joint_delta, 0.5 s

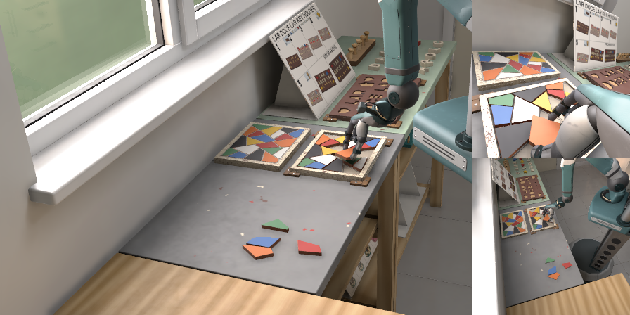R joints -21 46 139 -46 39, 440 180 50, 3 42 -91, 99 -16 -4, 29, tips 15 16 124, 15 76 125, 6 44 70. Torso joints 661. Base. Camera -1030 974 866, 85 -28 -44, -34 -94 -8

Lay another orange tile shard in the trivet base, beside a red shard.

R569502495507500485t500504500i500496500m500500501 B500500500
